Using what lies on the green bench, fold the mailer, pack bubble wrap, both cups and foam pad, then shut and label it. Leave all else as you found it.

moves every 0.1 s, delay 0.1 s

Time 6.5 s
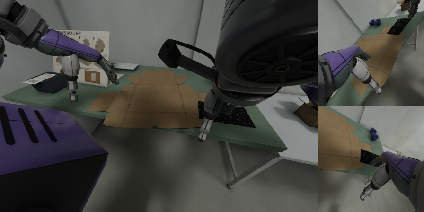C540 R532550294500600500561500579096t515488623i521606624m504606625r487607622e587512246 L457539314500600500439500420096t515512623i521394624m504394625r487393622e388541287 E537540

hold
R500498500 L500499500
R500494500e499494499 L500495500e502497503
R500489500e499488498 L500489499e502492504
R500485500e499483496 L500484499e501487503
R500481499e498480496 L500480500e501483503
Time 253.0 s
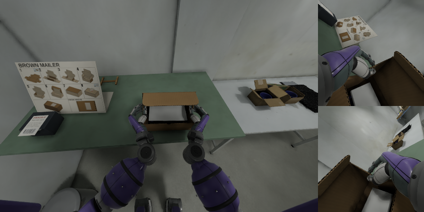C551 R542604333468503595595494532000t515540623i522553625m502552623r488553619e563606213 L481605332532503595594506467000t519459623i527446624m501445626r488448621e441607225 E500551

hold
Rt501517493i498489495m502493496
Rt500501500i500499500m500499500 Lt503467481i493516492r500503499
Rt500499500i500501500m500501500r500501500
Rt499499500i500501500m500502500r500502500
Rt499498500i500501500m499503500r500503500
Rt499498500i500502500m499503500r500504500
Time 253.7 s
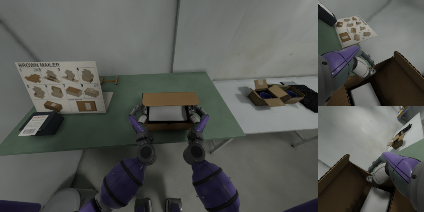C551 R542605333467504594594495533003t515537624i523557626m502554623r488554619e563606212 L481604332533503594594506467000t518459623i525446624m501445626r488447621e441607224 E500551

Rt500492500i500508499m499509501r500509501
Ri499509499m501509501r500508502
Rt500495501i498508499r500506502
Ri498504500m503504501r500503501
R500500499t500495500i499503500m502506501r500505501
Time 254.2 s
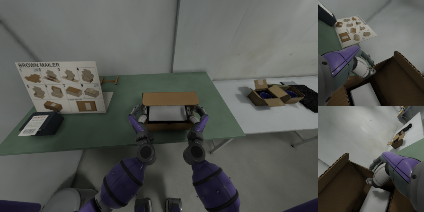C551 R542606333467505594594495534021t515529624i522567625m502564625r487564621e564606212 L481604332533503594594507467000t518459623i525446624m501445626r488448621e441607225 E500551

R500499496t500496500m502506501
R502499488t500496500m501503500r500504500
R506498479
R512498477500500499500e507492475
R518498482i500500501r500501500e502492475
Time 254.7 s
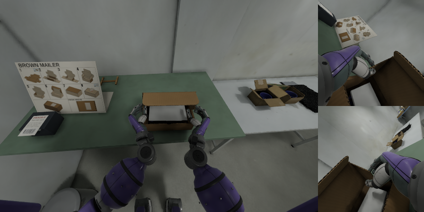C551 R543605326467505594594495534029t515525624i521569625m504570625r487569621e566603205 L481604332533503594594507467000t518459623i525446624m501445626r488448621e441607225 E500551

R524498490498497496500e507491480 Li495516493
R528496500494494492500e525489491
R529495507492491488500t500499500i500501500m500501500r500501500e543487504
R528494513492490487500e554483513 Li500518492
R524491516492490487500t500498500r500501500
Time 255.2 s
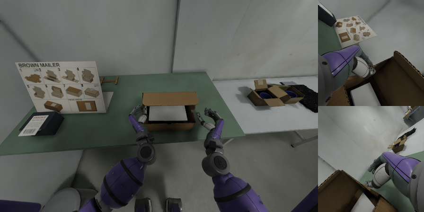C551 R556604324459517589589486544030t515524624i521570626m504570625r487570621e581597202 L481604332533503594594507467000t518459623i519446624m501445626r488448621e441607224 E500551

R520487519491490487500 Li501519491
R515485521491491487500i500501500r500501500 Li503520490m504513493
R508483522492491487500 Lt502467481i501519491
R503480523492490487500m500501500 Li499516493
R499479523491490488500
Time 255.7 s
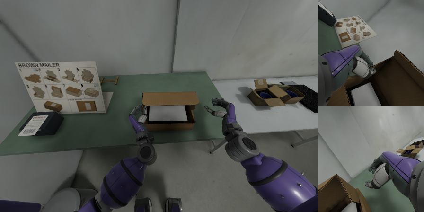C551 R563598333451539578576475560033t515523624i521571626m504571625r487572621e604584216 L481605333533504594594507467000t520459623i521446624m504446626r488448621e441607224 E500551

R498478523491490487500t500499500i500501500r500501500 Li497514494m500514493
R498480522491490487500 Li495509496m500513493
R497479522491490487500
R496479521491491487500 Lt499467481i497514494m502512494
R492479519491491487500t501499500i500501500m500501500r500501500
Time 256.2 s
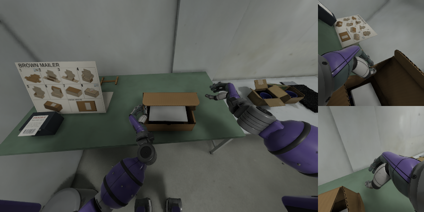C551 R562586346451564560555469578035t514522624i521572626m504571625r487573621e619562241 L482605333533504594594506467000t521459623i522445624m504446626r488448621e441607224 E500551

R485480514491490487500 Lt498467481i498515493m500513493
R479482507492490488500t500499500m500501500 Li498516492
R475485500492490487500t500499500
R473488495491490487500t500499500m500501500 Lm503511495
R472489493491489487500e490495528 Li501519491m503510495
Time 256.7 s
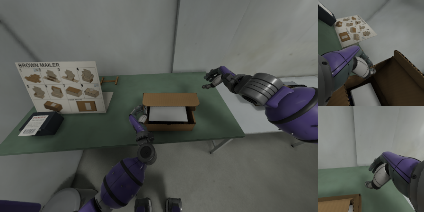C551 R553578349460582540533472590037t515521624i521573626m504573625r487574621e616558256 L482605333533504594594507467000t518459623i518446624m501446626r488448621e441607225 E500551

R472491492492489487500t500499500i500501500r500501500e488495529
R472491492492490487500e485497530 Lm501513493
R471492491491490487500e481498532 Li499517492m502512494
R471493490491490487500e479496533
R471495489491490487500 Li497513494
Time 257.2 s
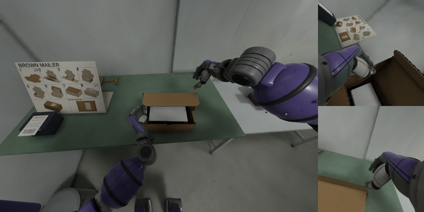C551 R540574345473594522512480597038t515520624i521574626m504573625r487574621e610556268 L482605333533504594594506467000t520459623i523446624m503446626r488448621e441607225 E500551

R472496487491490487500 Li494506497m500512493
R474497486492490488500 Li495508497m500513493
R474499485492490488500 Lt498467481i497514494m500513493
R475502485493492489500 Lt498468481i497516493
R477507485496495493500
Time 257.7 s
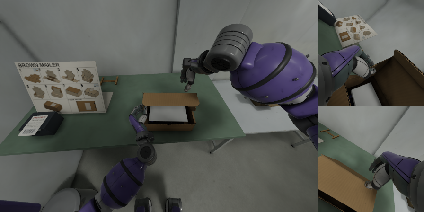C551 R525573336496600503489497599038t515520624i521574626m504573625r487574621e595553286 L482605333533504594594506467000t520458623i522445624m503446626r488447621e441607224 E500551

R482513488498498497500 Li498516492m502510495
R490518492 Li499518491
R496519497
R499517499 Li499517492
R500510500 Li496512495m502511495
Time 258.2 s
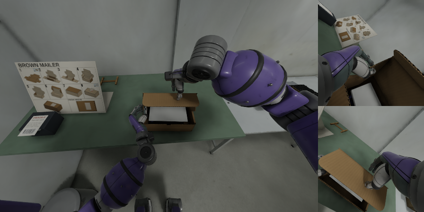C551 R519580331500600500487500599039t515520624i521574626m504573625r487574621e591557287 L482605332533504594594506467000t520459623i525446624m503446626r488448621e441607224 E500551

R501505500 Li495509497
hold
R500502500 Li497514493m501511494
Ri500499499
Lt499482492i498508497m501506497r500501500
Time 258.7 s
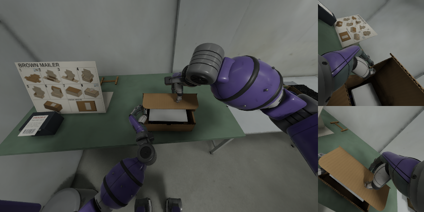C551 R519582331500600500487500599039t515519624i521574625m504573625r487574621e592558286 L482605332533504594594506466000t519459623i523446624m503446626r488447621e441607224 E500551

Lt501500500i500500501m501500500r500499500
Lt500501500i501499501m500499500
Rt500501500i500499500 Lt500501500i501498500m500498500r500498500
Lt499501500i500498500m500498500r500497500
Lt499502500i500497500m500497500r500497500
Lt497509500i499491500m500490499r500490500
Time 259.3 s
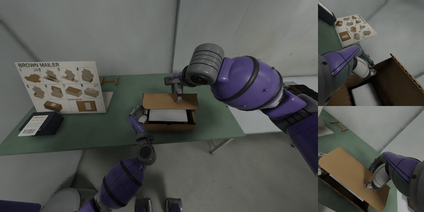C551 R519582331500600500487500599040t515519624i521574625m504573625r487574621e592558286 L482605332534505594594506466004t520462623i523443625m503443626r488444621e441607224 E500551

Ri500499501 Lt497509501i499493500m500492499
Lt497506501i498496500
Rt500502500
L500500498t499505500i499496500m501496500r500495500
Ri500499500 L500500495
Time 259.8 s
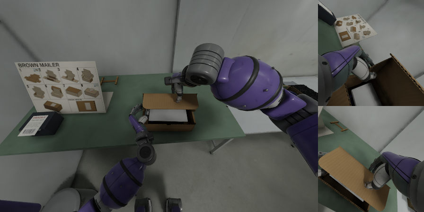C551 R519582331500600500487500599039t515520624i521574626m504573625r487574621e592558286 L482605333534505594594506466020t516471624i522436625m503435625r488435621e440607224 E500551

L500499485t499504500i500496500
L498497471m500499500
Ri500499499 L489496466t500502500m500499500r500499500
L475494472t500501500i500499500
R500503498502501500500t499499500i500500499m500502500r500501500 L464493483500500503500t500501500i500499500m500499500r500499500
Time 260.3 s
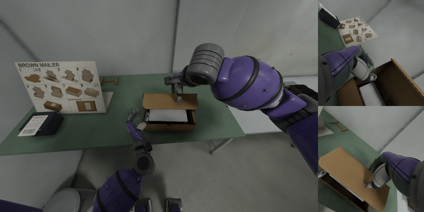C551 R519582331500600500487500599038t515520624i521574625m504573625r487574621e592558286 L478604321534505594594506466030t515476624i521431625m504431625r487430621e433605213 E500551

R500507495506502501500 L458492491499501508500e458483489
R499510492509502501500t500498500i500501500r500502500 L456493494499501512500t500501500i500499500m500499500r500499500e455479492
R499512490511502501500t500498500m500501500 L455494492498501515500e454475491
R498512491511502501500t500497500i499503501m500502500r500502500 L456496488498501516500t500502500i500499500m500499500r500498500e455471489
R498512492510501502500t501497500 L458498485498501516500e457467489
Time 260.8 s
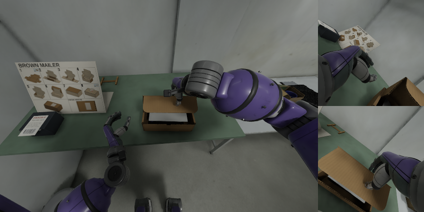C551 R519585329499599512489488599041t514519624i521575625m504575625r487576621e594561283 L458601316534513593591520464032t515477624i521430625m504429625r487429621e415596208 E500551

R499512494511500502500t501496500i500503500m500502500r500502500 L458499483498501516500i500499500m500499500e459462490
R500512495511500501500 L459500483498501517500e462460492
R500513495511500501500t501497500i501501500 L460500483498500517500t500501500i500498500m500499500r500499500e465458495
R501513495511500501500 L460500483496499517500
R501512496511500501500m500501500r500501500 L459499484495499517500t500502500m500499500
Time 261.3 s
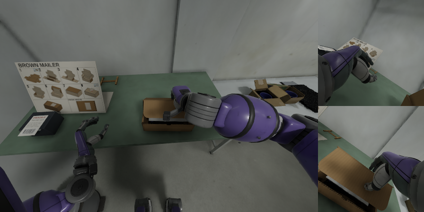C551 R519592326497595532491468594049t514514624i521579625m504578625r487578621e597568275 L434601306530528591579547460036t515478624i521428625m504428625r487427621e390571204 E500551

R500513496511500501500t501499501e505509488 L459500484494499518500t500501500m500499500r500499500
R500512497511500501500 L459500485495498518500t500501500i500499500m500498500
R500512498511500501500 L458501485495497519500t500501500m500499500
R501511498509500501500t501503500i500498500m500499500r500499500 L461501485496497518500m500499500r500499500
R500510499509500501500t500509499i500495500m500497500 L465501486496497516500t500501500e490468513
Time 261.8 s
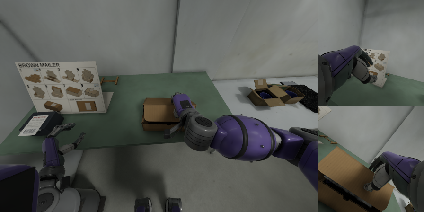C551 R519597325496588548491452587051t515512625i521579626m504579625r487579621e598572270 L414601298518543588563564456038t515480624i521426625m504426625r487426621e379549210 E500551

R500510499509500501500t501516498i499492499m500496499r500498500 L466501487496497516500t500502500i500499500m500499500r500499500e499481486
R500513498510500502500t501520496i499490498m500494498r500493500 L462501486497497517500e509490461
R500514496511500502500t501511498i500493499m500497499 L458501485497498519500e515497450
R500514496t500503499m500497500r500493500 L458503487497498519500e518504454
R500512497500500500500i500496499r500497500 L460505491497497518500e518510463
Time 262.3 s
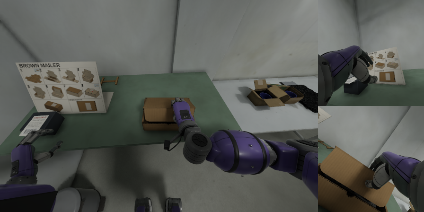C551 R519603324494577563493437577035t515524623i521575625m504575624r487572621e599578264 L391603290498553585539579452041t515482624i521425625m504425626r487425621e381540196 E500551

R501510495493500499500t500501500i500499500m500499500r500501500 L460505493497497518500e518515470
R502510491488500498500i500501500m500501500r500503500 L459506492497498518500e516514476
R502512488485500498500t500501500i500502500m500502500r500504500 L458507491497498518500e508510490
R501515487483500499500i499500500m500500499r500502500 L457507490497498518500
R500513490484500499500t500499500i499500500m500500499r500502500 L458506492498498516500
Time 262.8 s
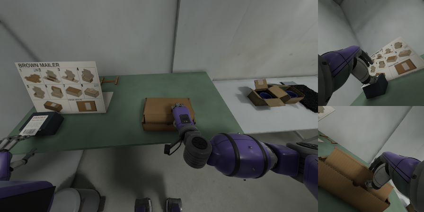C551 R519608319495587549492451587038t516524623i521577625m504577625r487574622e599577264 L368606285477553582513585449042t515482624i521425625m504425626r487425621e387545187 E500551

R500512492484500498500t500497500i500501500m500500499r500503500 L458507493497496513500
R500511493484500498500t500490501i500508500m500507500r500509500 L459507493497493509500
R500510494485499499500t500483501i500515500m500514501r500514500e498494509 L462506493496492506500
R500510497490500499500t500481501i500519499m500520500r500515500 L477504495497495503500
R500508500495500499500i500510499m500518500 L491501498
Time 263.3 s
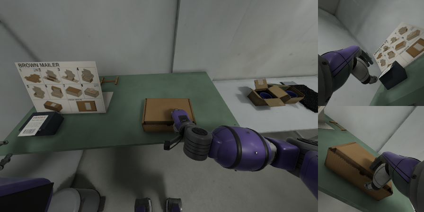C551 R519614314497597525491475596056t515514624i521585626m504585624r487584622e599576267 L348609281462551577502584445042t515482624i521425625m504425626r487425621e385547190 E500551

R500499501i500502500m500512500
R503488503500500500500t500502500i500495501m500499501r500497500
R513475513506501501500i500493501m500490501
R524468523512502501500t500504500i500492500m500488500r500495500
R534471529515503501500t500504500i500496500m500488500r500495500e527476487
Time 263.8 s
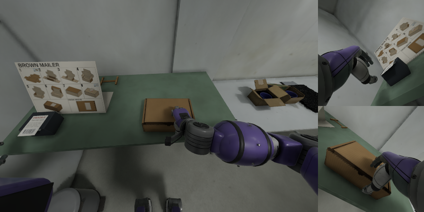C551 R522611316498597524491476597075t515504625i521591626m504597625r487590622e600573267 L346609281460552575502583444042t515482624i521425625m504425626r487425621e385547190 E500551

R540481529516503501500t499506500i500495500m500488500r500493500e529475480
R545492527516503500500t499509500i500495500m500489500e528478474
R547499525516503500500t500510500i500493500m500494500r500494500
R548504523515503501500t500510500i500490500m500495500r500495500
R548505522515502501500t500503500i500495500m500495500r500495500
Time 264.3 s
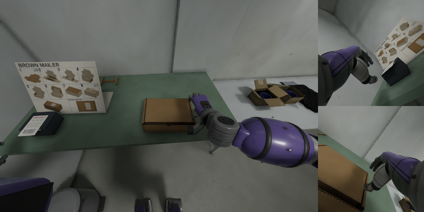C551 R543602331499587550496450587052t515514625i521582625m504580625r487582622e614562257 L346609281460552575502583444042t515482624i521425625m504425626r487425621e385547191 E500551

R548505522516502501500t500503500i500495500m500495500r500495500
R549504523515503501500m500499500r500495500
R545504523510502501500t501516497i500490498m500497499e506491492
R540504521t500501500i500499500m500499500
R528503515t501511498i500493499m500495499
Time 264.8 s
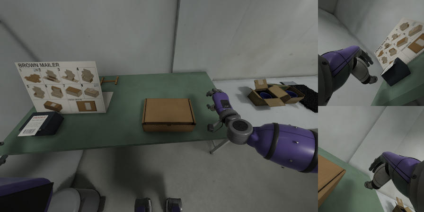C551 R570604345500571570500430571030t515526624i521570625m504574625r487574622e620555247 L346609281460552575502583444042t515482624i521425625m504425626r487425621e385547191 E500551

R515502507t499494501i500503501m500499501
hold
R501500500
hold
hold
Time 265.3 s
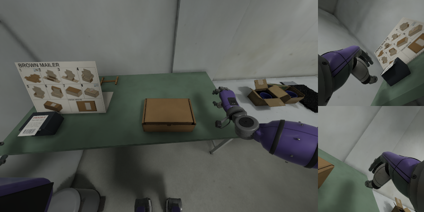C551 R576605348500571570501430571036t515521624i521573626m504572626r487574622e621554246 L346609281460552575502583444042t515482624i521425625m504425626r487425621e385547190 E500551

L499500501
L497500502500498501500
L493499503499495502500
L488498504497492502500
L483497507496490502500e505507495
L480496508494489502500e507510493
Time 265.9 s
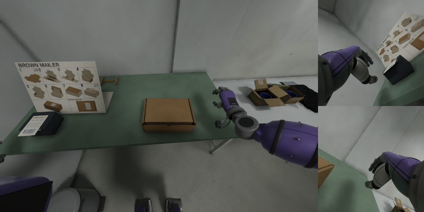C551 R576605348500571570501430571036t515521624i521573626m504572626r487574622e621554246 L342608282452553570505581442042t515482624i521425625m504425626r487425621e386549190 E500551

L480496508493488501500e508512493
L483495508492489500500e509514493
L488492510491492499500e511518493
L493489512491496497500e513519492
L501485514493501497500e514522494
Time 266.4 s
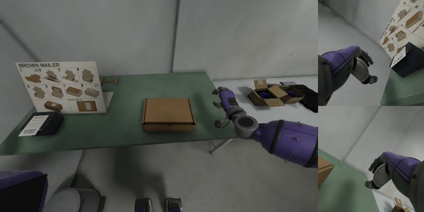C551 R576605348500571570501430571036t515521624i521573626m504572626r487574622e621555246 L333606287441562552516573433042t515482624i521425625m504425626r487425621e391557186 E500551

R501498501501500500500 L509478516495506497500e515523495
R500500500 L503489505497507492500e517526497
L492509488501505483500e520532501
L485530473504501474500e522536505
L489529476506502477500
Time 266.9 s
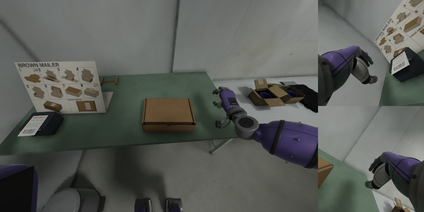C551 R576604348500571571501429571036t515521624i521573626m504572626r487574622e620555246 L332604287458573554524566429042t515482624i521425625m504425626r487425621e401572186 E500551

L496515486507506485500e518534517
L504501496508510494500e516531522
L509496500509512499500e514529525
L512495502509513503500e513527527
R500500500 L513496502509513504500e512523528
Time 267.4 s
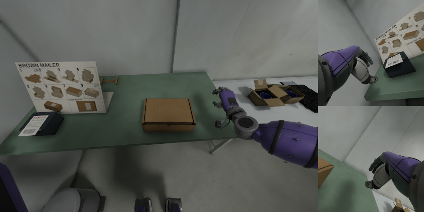C551 R576605348500571571501429571036t515521624i521573626m504572626r487574622e620555246 L334608283481571568526571434042t515482624i521425625m504425626r487425621e409588197 E500551

L515498501509512504500e511519527
L516500501508510503500e510516525
L516500502508508503500e510513522
L514500502507507503500e508510519
L512501502506506502500e505507516
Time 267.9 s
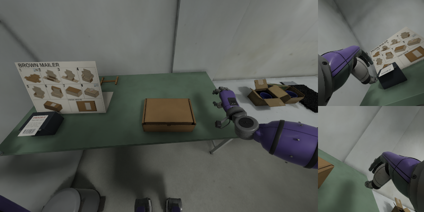C551 R576604348500571571501429571036t515521624i521573626m504572626r487574622e621555246 L342607284490558581509582443042t515482624i521425625m504425626r487425621e415597210 E500551

L510502501504505501500e504505511
L505500501502503501500e502502506
L502500500501501500500
hold
hold
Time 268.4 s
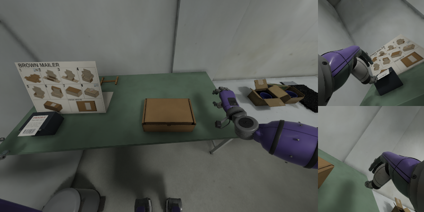C551 R576605348500571571501429571036t515521624i521573626m504572626r487574622e621555246 L346607285494553585504585447042t515482624i521425625m504425626r487425621e416598213 E500551

hold
Li500499501
Lt500506502i500492502m500496501r500504499
Lt500517502i501485502m500486502r501518489
Lt500525500i502476499m501476501r502531470
Lt501523497i502478497m502475499r502529456
Lm502483498r502514460
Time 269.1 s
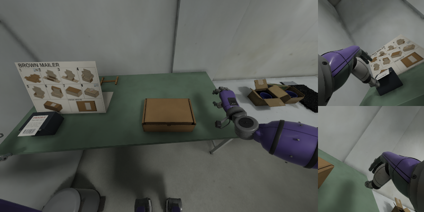C551 R576605348500571571501429571036t515521624i521573626m504572626r487574622e621555246 L346607285494553585504585447083t515502625i523403627m505406627r489452599e416598213 E500551

Lr501504480
Lr500501493
Lt500501500r500500496
L500505503t500491501i500505501m500505500
L499515508t500488502i500510501m500510500r500499498
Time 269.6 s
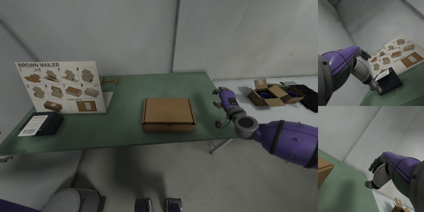C551 R576604348500571571501429571036t515521624i521573626m504572626r487574622e621555246 L346608285494553585504585447096t515511623i524396625m506395626r490460567e416598213 E500551

L498522512t500486501i500513500m500511499
L498523515i500511500m500511500
L499520516i500511500m500512500
L499514517i500512500m500512500
L499507517t500498498i500511500m500512500
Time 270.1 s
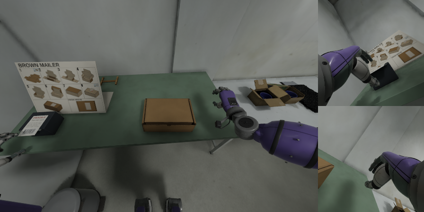C551 R576605348500571571501429571036t515521624i521573626m504572626r487574622e621555246 L345618293494553585504585447066t515496625i524417626m506415625r490460566e413598220 E500551

L499503518t500492500i500511500m500512500
L499502519t500489500i500512500m500512500
L499501519t500489500i500511500m500512500
L499500517t500490500m500512500
L499500511t500489500i500506500m500512500
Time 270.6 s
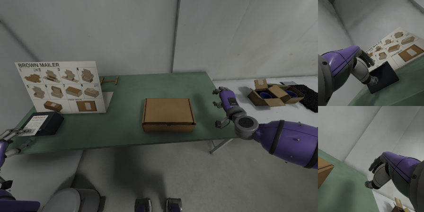C551 R576605348500571571501429571036t515521624i521573626m504572626r487574622e621555246 L344619302494553585504585447034t515483625i524433626m506434625r490460566e411597226 E500551

L500500505t500489500i500506500m500505500
Lt500488500i500506500m500504500
Lt500491500i500503500m500501500
L500500500t500496499i500504499m500505499r500500499
L500500501t500498500i500503500m500502500r500500499
